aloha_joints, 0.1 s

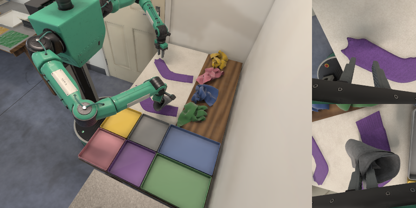R joints 72 26 -85 87 -93 66 -124, 618 -12 132, -2 40 -92, 3 -92 -40, 9. L joints 37 81 -62 119 71 -72 102, 413 437 83, 0 0 -100, 89 -46 0, 36. Torso joints 688. Base. Camera 894 -696 1013, -26 56 -79, 91 42 0
[0.650, 1.417, -1.085, 2.082, 1.242, -1.261, 1.780, 0.33, 1.261, 0.456, -1.491, 1.517, -1.617, 1.153, -2.168, 0.08, 0.688, 0.000, 0.000, 0.000]

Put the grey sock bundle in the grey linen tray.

[0.649, 1.417, -1.085, 2.082, 1.242, -1.261, 1.780, 0.33, 1.249, 0.540, -1.470, 1.544, -1.584, 1.152, -2.236, 0.04, 0.688, 0.000, 0.000, 0.000]
